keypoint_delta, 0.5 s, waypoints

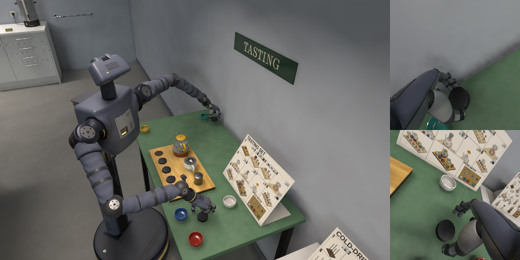R 38 1132 920, 0 100 0, 99 0 13, 74, tips 15 2 124, 24 91 125, 6 91 125, -10 40 66, -21 39 59. L 154 1132 1830, 0 100 0, -90 0 -44, 48, tips 15 -13 124, 24 -76 125, 6 -76 125, -10 -40 59, -21 -40 54. Base. Camera 1186, 0 56 83, 100 0 0

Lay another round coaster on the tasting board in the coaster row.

R500500500495500499504500500t500500500i500500500m500500500r500500500l500500500 L490475500513500506487500494t501480497i499510498m500510497r500499498l500499497 B500500499
